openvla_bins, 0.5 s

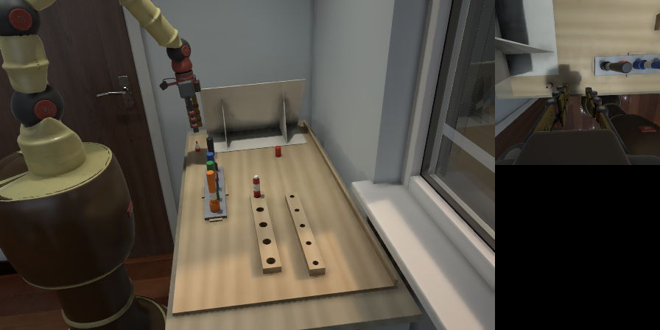R -196 -152 1412, 14 86 49, 10 48 -87, 36. Base. Camera 732, -7 -87 -49

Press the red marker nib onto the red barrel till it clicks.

105 141 193 127 129 124 69 128 128 128
